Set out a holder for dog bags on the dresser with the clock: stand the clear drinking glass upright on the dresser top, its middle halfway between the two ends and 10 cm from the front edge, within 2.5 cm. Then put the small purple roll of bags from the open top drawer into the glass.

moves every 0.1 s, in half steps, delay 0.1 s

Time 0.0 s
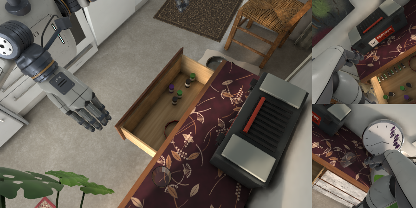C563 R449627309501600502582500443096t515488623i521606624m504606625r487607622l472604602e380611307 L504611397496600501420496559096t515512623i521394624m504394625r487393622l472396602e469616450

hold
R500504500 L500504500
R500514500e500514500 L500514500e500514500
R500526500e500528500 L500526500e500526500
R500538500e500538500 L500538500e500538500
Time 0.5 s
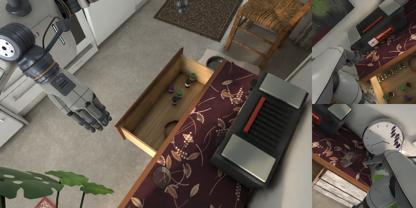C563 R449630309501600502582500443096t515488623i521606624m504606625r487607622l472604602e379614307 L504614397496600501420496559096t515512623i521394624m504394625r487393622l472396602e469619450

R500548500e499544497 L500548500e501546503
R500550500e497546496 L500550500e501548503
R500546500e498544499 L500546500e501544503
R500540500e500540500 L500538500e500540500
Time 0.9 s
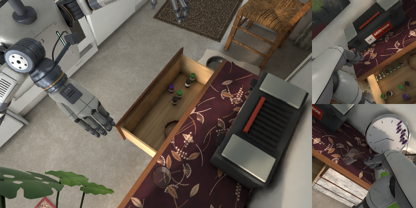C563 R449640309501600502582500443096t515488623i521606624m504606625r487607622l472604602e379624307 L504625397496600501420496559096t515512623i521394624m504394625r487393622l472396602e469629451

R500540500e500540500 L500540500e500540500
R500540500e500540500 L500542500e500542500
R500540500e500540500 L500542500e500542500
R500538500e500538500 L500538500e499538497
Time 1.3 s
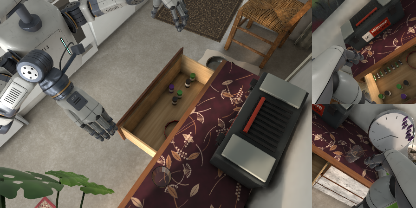C563 R449649309501600502582500443096t515488623i521606624m504606625r487607622l472604602e379633307 L504634397496600501420496559096t515512623i521394624m504394625r487393622l472396602e469638451

R500540500e500540500 L500538500e500538500
R500538500e500540500 L500538500e500538500
R500536500e502538501 L500536500e500538500
R500536500e500536500 L500536500e500536500
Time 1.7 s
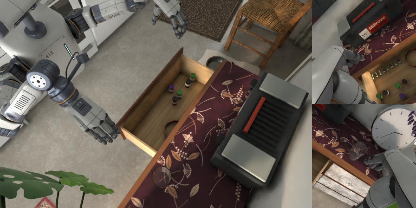C563 R449657309501600502582500443096t515488623i521606624m504606625r487607622l472604602e379641307 L504642397496600501420496559096t515512623i521394624m504394625r487393622l472396602e469646451

R500536500e500536500 L500536500e500536500
R500534500e501534503 L500534500e499534497
R500526500e504530506 L500526500e496528494
Re503518504 Le498516495
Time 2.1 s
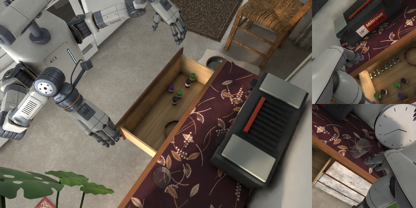C563 R449665309501600502582500443096t515488623i521606624m504606625r487607622l472604602e379649307 L504649397496600501420496559096t515512623i521394624m504394625r487393622l472396602e469653450

R500502500 L500502500
hold
hold
L500502500
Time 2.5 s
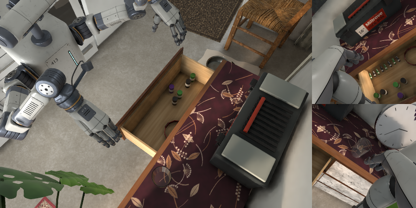C563 R449665309501600502582500443096t515488623i521606624m504606625r487607622l472604602e380649307 L504649397496600501420496559096t515512623i521394624m504394625r487393622l472396602e469654450

Rt500502501i500498501m500498500r500498500l500498501
R506504496502502496500t500505501m500499500r500496500
R515508492504506491500t500501500i500499500m500499500r500499500l501500500
R525512485507512486500t500501500i500498500m500497500r500499500l500499501
R534514479509516480500r500499500
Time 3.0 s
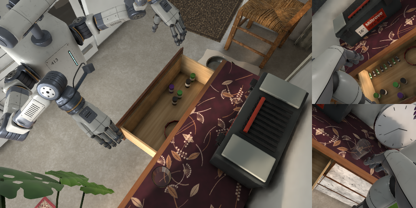C563 R453666308507600504579497439096t515491624i521603625m504604625r487604622l472603603e380651307 L504649397496600501420496559096t515512623i521394624m504394625r487393622l472396602e469654450

R539518474511518476500m500498500l500499501
R542520471511518472500
R543520469511518472500
R541520469513520473500
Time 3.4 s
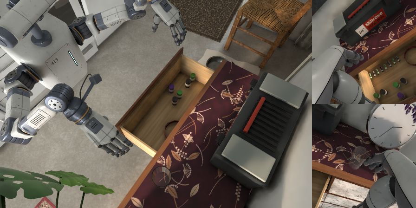C563 R464670303527596511569489429096t515491624i521602625m504602625r488603622l472601604e380657305 L504649397496600501420496559096t515512623i521394624m504394625r487393622l472396602e469654450

R542522467513520473500
R540524466512518475500
R539524463511520472500
R536522462511520472500
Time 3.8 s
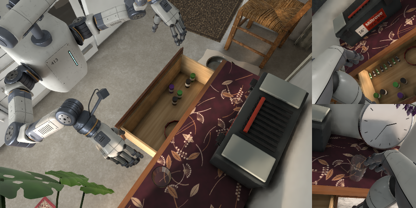C563 R476675297547587514555484418096t515491624i521602625m504602625r488603622l472601604e380663304 L504649397496600501420496559096t515512623i521394624m504394625r487393622l472396602e469654450

R537524458513520473500
R538524456512520475500
R538524456510518474500
R537524453511518472500
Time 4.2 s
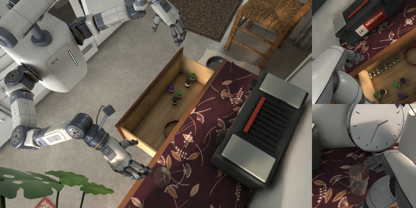C563 R486679288565575514539483410096t515491624i521602625m504602625r488603622l472601604e381669304 L504649397496600501420496559096t515512623i521394624m504394625r487393622l472396602e469654450

R535524453512518475500
R533522454511518476500
R524518463507514481500
R517514473504510486500
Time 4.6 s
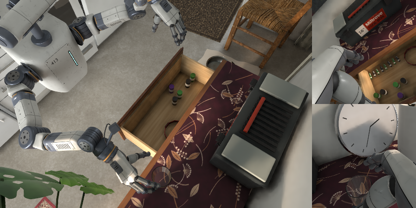C563 R495682279578562511526485405096t515491624i521602625m504602625r488603622l472601604e385674306 L504649397496600501420496559096t515512623i521394624m504394625r487393622l472396602e469654450

R509506485503506493500
R504502495
hold
hold
R507518499
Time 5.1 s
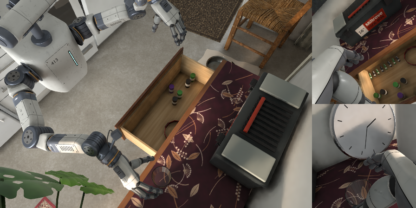C563 R497683277580559510523486404096t515491624i521602625m504602625r488603622l472601604e386675306 L504649397496600501420496559096t515512623i521394624m504394625r487393622l472396602e469654450

R513538500
R521554499
R523558498
R521550499
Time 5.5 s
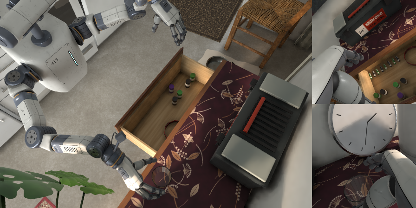C563 R500691277580560510523486404096t515491624i521602625m504602625r488603622l472601604e388679308 L504649397496600501420496559096t515512623i521394624m504394625r487393622l472396602e469654450

R513536500
R506518501
hold
R500500500
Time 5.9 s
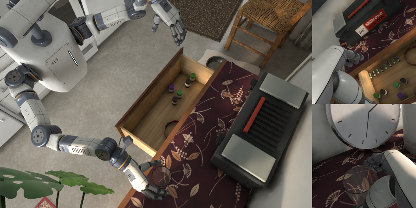C563 R503698276580559510523486404096t515491624i521602625m504602625r488603622l472601604e390681309 L504649397496600501420496559096t515512623i521394624m504394625r487393622l472396602e469654450

hold
Rt500507501i500494501m500495500r500495500l500496502
Ri500493501
Rt500506500i500494500m500495500r500495500l500496502
Rt500504500i500496500m500495500r500495500l500496502
Rt500504500i500496500m500495500r500495500l500496502
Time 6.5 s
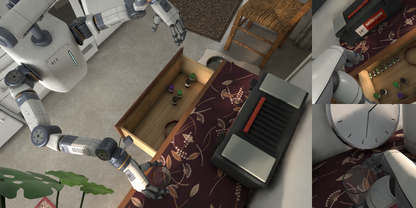C563 R503698276580559510523486404082t515499624i521595625m504597625r488597622l473596607e390681309 L504649397496600501420496559096t515512623i521394624m504394625r487393622l472396602e469654450

Rt500505500i500495500m500495500r500495500l500496502
Rt500505500m500495500r500495500l500495502
Rt500504500i500496500m500495500r500495500l500495501
Rt500504500i500495500m500495500r500495500l500495500
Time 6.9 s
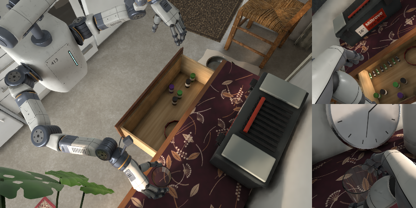C563 R503698276580559510523486404070t515504624i521589625m504590625r488590622l472590609e390681309 L504649397496600501420496559096t515512623i521394624m504394625r487393622l472396602e469654450

Rt500504500i500495500m500495500r500495500l500496500
Rt500504500i500495500m500495500r500495500l500496500
Rt500499500i500501500m500495500r500495500l500495500
Ri500501500m500495500r500495500
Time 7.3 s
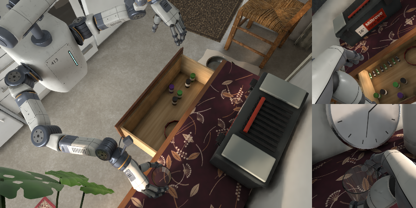C563 R503698276580559510523486404063t515507624i521585625m504584625r488584622l473583609e390681309 L504649397496600501420496559096t515512623i521394624m504394625r487393622l472396602e469654450

Rt500504500i500498500m500499500l500499500
Rt500513500i500493500m500498500
Rt501521498i500489499m500496499
Rt501521498m500494499
Rt501522498i500488500m500492499r500498500l500499500
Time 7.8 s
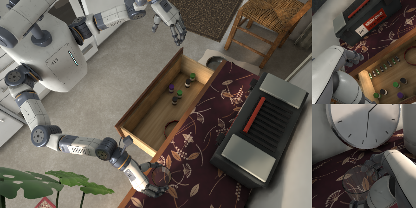C563 R503698277580560510523486404060t516509624i521584625m504583625r488580622l473581609e390681309 L504649397496600501420496559096t515512623i521394624m504394625r487393622l472396602e469654450

R500498500t500521498i500488500r500497500
R500486500
R505474504i499488499
R521466516
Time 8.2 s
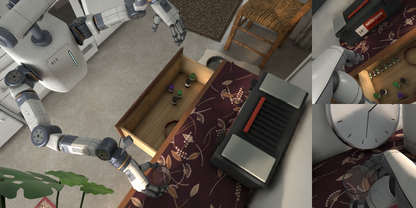C563 R503696276580560510523486404060t515509625i521584626m504583625r488579622l472580609e390679310 L504649397496600501420496559096t515512623i521394624m504394625r487393622l472396602e469654450

R539470529
R551482537
R550500539
R539514529498502499500
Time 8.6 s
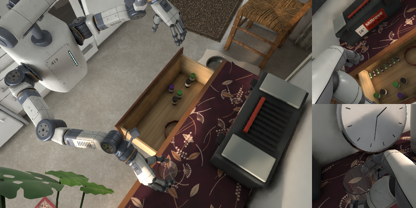C563 R512692283580560510523486404060t515508625i521583625m504583625r488579622l472580609e400675317 L504649397496600501420496559096t515512623i521394624m504394625r487393622l472396602e469654450

R525522516e523496522
R513526506e511498510
R504522502e502502501
R499514502
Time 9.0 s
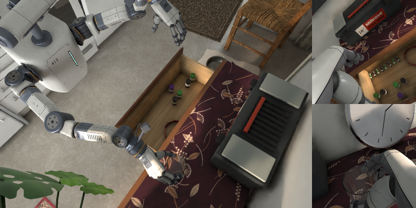C563 R517697286580559509522485404060t515508625i521583625m504583625r488579622l472580609e403675320 L504649397496600501420496559096t515512623i521394624m504394625r487393622l472396602e469654450

hold
hold
hold
Lm500501500
Li498500500m500515500r500508501l500501501
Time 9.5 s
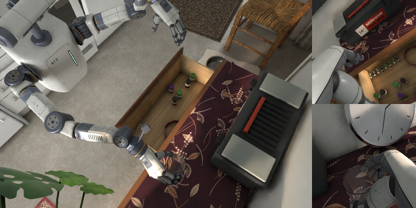C563 R516698287580559509522485404060t515508625i521583625m504583625r488579622l472580609e402675320 L504649397496600501420496559096t515512623i521394624m504394625r487393622l472396602e469654450

Li496500500m500547485r500538496l502520507
Li495500500m501554465r502562471l505552498
Lm502540454r502552451l507562471
Li498500500m502516466r503524452l505539452
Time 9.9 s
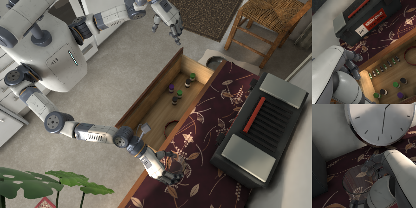C563 R516698287580559509522485404060t515508625i521583625m504583625r488579622l472580609e402675320 L504649397496600501420496559073t515512623i516396624m505452591r489456593l477450599e469654450

Ll502512464
Lm501501495l500499484
hold
R500502500t501511500i500494500m500496500r500499500 L500504500500504500500t500489501i500511501r500500499l500500497
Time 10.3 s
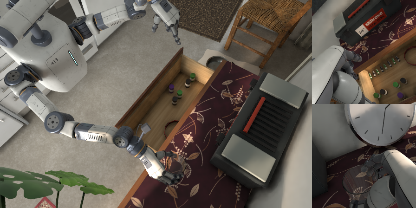C563 R516698287580559509522485404060t515508625i521583625m504583625r488579622l472580609e402675320 L504649397496600501420496559072t515512623i515394624m507456575r490460567l478461561e469654450

Rt499500500i500499500m500499500r500499500 L502512501500508500500
Rt500498500i500502500m500502500r500502500l500502500 L504520502499514502500t500486501i500514501e498508519
Rt500496500i500504500m500504500r500505500l500504500 L506526501501522503500t500488500i500512500e497508525
Rt500491500i500510500m500512500r500514500l500515498 L507528503501524503500t500496501i500505501m500500499e497508525
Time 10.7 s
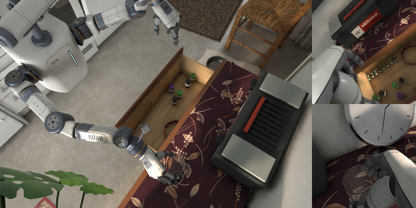C563 R516698286580559509522485404065t516506625i521587626m504585626r487581622l472582609e403676320 L505653397496600502426495567047t515496625i515412625m507456575r490460566l478461560e469656453

Rt500485499i500517499m500518499r500521500l500519495 L506532501500524504500t500486500i500514500m500500497r500500498l501499498e500512524
R494492499t500489499i500513499m500513499 L505532503500524504500t500497500i500503500m500500499r500501500l501500500
R484480501i500505500 L506530501499526502500t501486499i501513499m500500498r500500499l500499499
R466466506502500501500m500501500 L508530502499524502500t500502500i500496500m500500501r500500501l500500501
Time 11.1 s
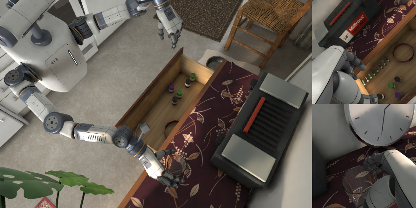C563 R515696287580559509522485404094t515492624i521602625m504601625r487602622l473599605e401675318 L505660397494600503440494580033t515487625i516421626m507456573r490460565l479461559e469659457

R451446510504500500500 L507530503501524503500
R447446515513500500500 L505530503501524503500t499506500i499493500
R449460520525502498500 L508530502500524504500
R459478523532502497500 L508530502500524504500
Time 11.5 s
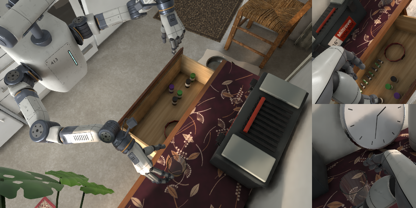C563 R504686290580558514521495402094t516492624i521601626m504602625r487602622l473600605e391673309 L506666398492600505456492589038t515490625i515417626m507456574r490460566l479461560e469662458

R466490521535502496500 L506530501499524502500
R470498521537502497500 L506532501499524502500
R475504521537502497500 L506532501501524503500
R479508521537502497500 L506532501501524503500
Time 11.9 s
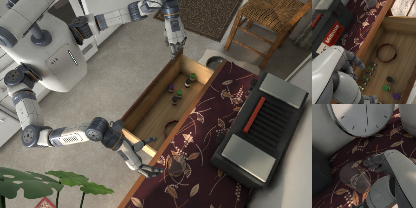C563 R498684297582551527519520404094t516492624i521601626m504602625r487602622l473600605e385674306 L507673398491599506473492596039t515490625i515417626m507456574r490460566l479461560e470665457

R479508521537502497500 L505532503501524503500
R479508521536502499500 L505534503501526503500
R480508519536502499500 L506534501501526503500
R479508521535502496500 L506536501501524503500
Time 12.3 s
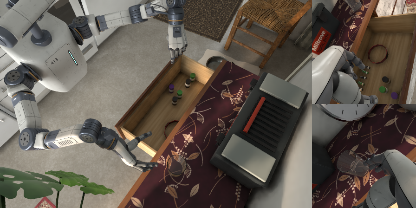C563 R493684303583541537517545412094t516492624i521601626m504602625r487602622l473600605e382676304 L507680399490599508492491599039t515490625i515417626m507456574r490460566l479461560e470668455

R477510520535502496500 L505538503501524503500
R479510521537502497500 L505540503499524502500
R479510521537504497500 L505542503498524504500
R481510522535504496500 L505544503501524503500
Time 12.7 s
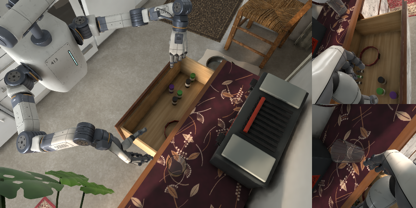C563 R489684309585528545516567427094t516492624i521601626m504602625r487602622l473600605e378680303 L508689400490599510510491599039t515490625i515417626m507456574r490460566l479461560e471670453

R479510521535502496500 L505548503501524503500
R479510521537502497500 L505552503501524503500
R479510521536502499500 L505554503501524503500
R480510524534502498500 L505562503501522503500
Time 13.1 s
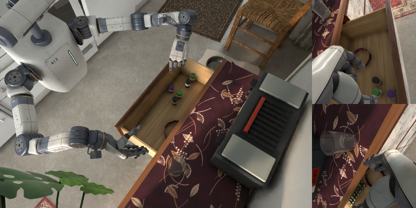C563 R484683314586514548516584447094t516492624i521601626m504602625r487602622l473600605e373685302 L508700401490599512528491595039t515490625i515417626m507456574r490460566l479461560e472673449

R480510524535502496500 L505570503501520503500
R478510523537502497500 L503576504501520503500
R478510523537502497500 L503578504500516500500
R480508524535502496500 L501578503500510500500
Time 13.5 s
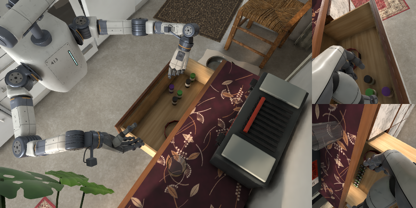C563 R480683319588499548516594471094t516492624i521601626m504602625r487602622l473600605e368690301 L509716403490599514542491590039t515490625i515417626m507456574r490460566l479461560e472679446

R480510524535502496500 L501580503500506500500
R480510524535502496500 L499578502500504500500
R480510524537502497500 L497576501
R481510522534504498500 L497566501
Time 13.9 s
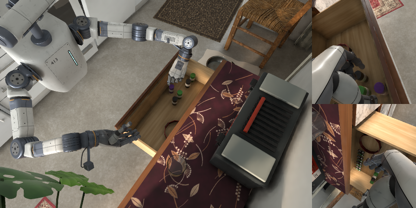C563 R475683323588485544518598497094t516492624i521601626m504602625r487602622l473600605e362695302 L508733403490598515545491589039t515490625i515417626m507456574r490460566l479461560e471686445

R481510522532504497500 L498552504
R484506519528502498500 L499532502e499508506
R487504514521500499500 L500514500
R491502509512500499500
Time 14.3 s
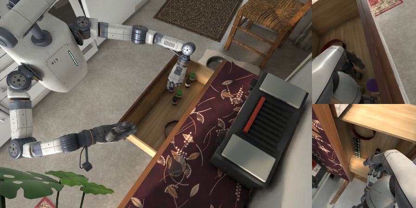C563 R472683326589476538519597517094t516492624i521601626m504602625r487602622l473600605e357700303 L508741404490598515545491589039t515490625i515417626m507456574r490460566l479461560e470688445

hold
hold
hold
L500514500t500495500i500505500
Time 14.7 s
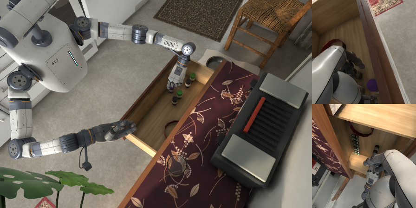C563 R471683326589475538519596518094t516492624i521601626m504602625r487602622l473600605e357700303 L508741403490598514545491589039t515490625i515417626m507456574r490460566l479461560e470688445

L501528498
L501536498t500499500i500501500
L500538500t501492499i501507499m500500499r500500499l500500499
L500534500t500499500i500501500m500500501r499500500l501500500
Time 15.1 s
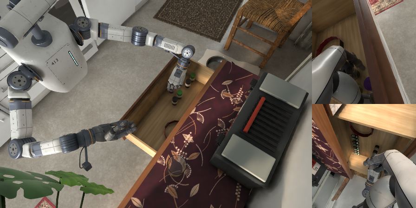C563 R472683326589475538519596518094t516492624i521601626m504602625r487602622l473600605e357700303 L508748403490598514545491589031t515485625i515422625m507456574r490460566l479461559e470691443

L500524500t501493499i501508499m499500500r500500499l500500499
L500512500t500502500i500498500m500500501r500500501l500500501
hold
hold
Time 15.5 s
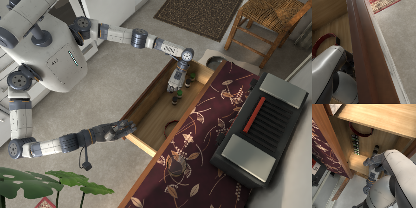C563 R472683326589475538519596518094t516492624i521601626m504602625r487602622l473600605e357700303 L508751403490598514545491589028t515483624i515423625m506456574r490460566l479461560e469692441

hold
Lt500495500i500504500
hold
Lt500495500i500504500
Lt500496500i500504500
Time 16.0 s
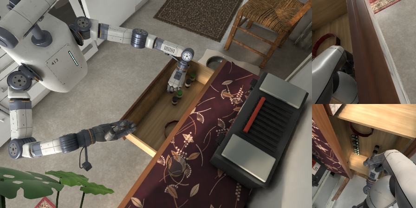C563 R472683326589475538519596518094t516492624i521601626m504602625r487602622l473600605e357700303 L508751403490598514545491589024t515480624i515426625m507456574r490460566l479461560e470692441

Lt500496500i500504500
Lt500496500i500504500
Lt500496500i500504500
Lt500496500i500504500
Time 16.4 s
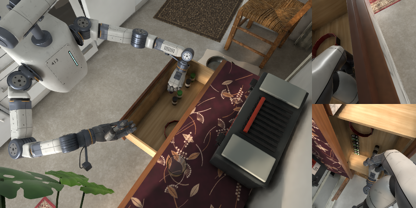C563 R472683326589475538519596518094t516492624i521601626m504602625r487602622l473600605e357700303 L508751403490598514545491589017t515476624i516431625m507456574r490460566l479461560e469692441

Lt500496500i500504500
Lt500498500i500502500
Lt500494498i500506498m500500498r500500498l500500498
Lt500489497i501510497m500500497r500500497l501500497
Lt501488497i502511497m500500497r500500497
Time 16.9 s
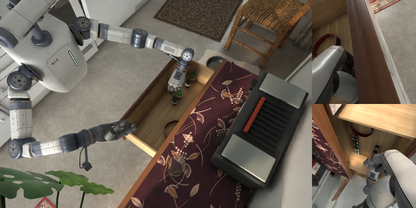C563 R472683326589475538519596518094t516492624i521601626m504602625r487602622l473600605e357700303 L508751403490598514545491589014t515474624i515433625m507456573r490460565l478461559e469692441

Lt501487497i502512497m500500497r500500497l501499497
Lm500500497r500500497
Li501513497m500500497r500500497l500500498
Lt501487497m500500497r500500497l500500498
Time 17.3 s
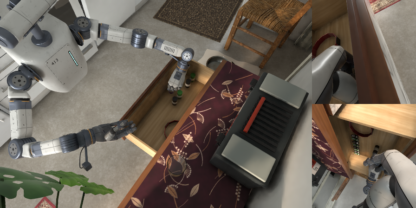C563 R472683326589475538519596518094t516492624i521601626m504602625r487602622l473600605e357700303 L508751403490598514545491589013t515473624i516433625m507456569r490460561l479460555e469692441

Lm500500497l500500498
L500498500m500500497r500499497l500499498
L501486498i502513496m500500497l500499498
L501470498
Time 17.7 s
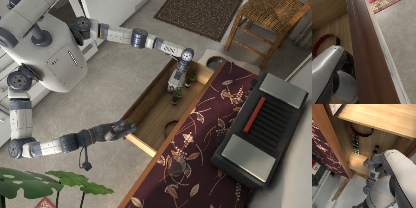C563 R472683326589475538519596518094t516492624i521601626m504602625r487602622l473600605e357700303 L508750403490598515545491589013t515473624i515433625m507456565r490459558l479460553e470691442

L500448500m500499498r499499499l500499499
L499434502
L502434501
L502448501t501486496r500499499l500500499
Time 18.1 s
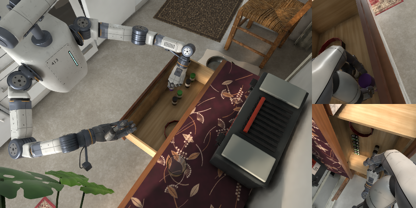C563 R472683326589475538519596518094t516492624i521601626m504602625r487602622l473600605e357700303 L508739403491598514545491589013t515473624i516434625m507455563r490458557l478458552e470687445

L500470500
hold
hold
hold
